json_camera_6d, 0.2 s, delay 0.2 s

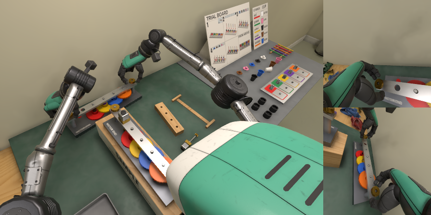R -130 -121 793, -8 66 75, -98 6 -16, 38, tips 15 20 124, 24 73 125, 6 74 126, -10 40 66, -21 39 60. L -335 23 646, -8 65 75, 98 17 -4, 38, tips 15 -20 124, 23 -73 125, 6 -73 125, -10 -40 66, -21 -39 60. Base. Camera 621, 8 -66 -75
{"right": {"position": [-0.130, -0.121, 0.793], "rotation": [0.153, 0.749, -0.645, -0.985, 0.062, -0.161], "gripper": 0.038, "thumb": [0.015, 0.020, 0.124], "index": [0.024, 0.073, 0.125], "middle": [0.006, 0.074, 0.126], "ring": [-0.010, 0.040, 0.066], "little": [-0.021, 0.039, 0.060]}, "left": {"position": [-0.335, 0.023, 0.646], "rotation": [0.160, -0.738, 0.655, 0.984, 0.174, -0.044], "gripper": 0.038, "thumb": [0.015, -0.020, 0.124], "index": [0.023, -0.073, 0.125], "middle": [0.006, -0.073, 0.125], "ring": [-0.010, -0.040, 0.066], "little": [-0.021, -0.039, 0.060]}, "base": [0.000, 0.000, 0.000]}

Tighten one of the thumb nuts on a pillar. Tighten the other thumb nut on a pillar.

{"right": {"position": [-0.130, -0.121, 0.793], "rotation": [0.149, 0.749, -0.645, -0.986, 0.061, -0.157], "gripper": 0.030, "thumb": [0.015, 0.024, 0.124], "index": [0.024, 0.069, 0.125], "middle": [0.006, 0.068, 0.125], "ring": [-0.010, 0.041, 0.065], "little": [-0.021, 0.039, 0.060]}, "left": {"position": [-0.335, 0.023, 0.645], "rotation": [0.161, -0.736, 0.657, 0.984, 0.175, -0.045], "gripper": 0.030, "thumb": [0.015, -0.025, 0.124], "index": [0.023, -0.068, 0.125], "middle": [0.006, -0.068, 0.125], "ring": [-0.010, -0.040, 0.066], "little": [-0.021, -0.039, 0.060]}, "base": [0.000, 0.000, 0.000]}
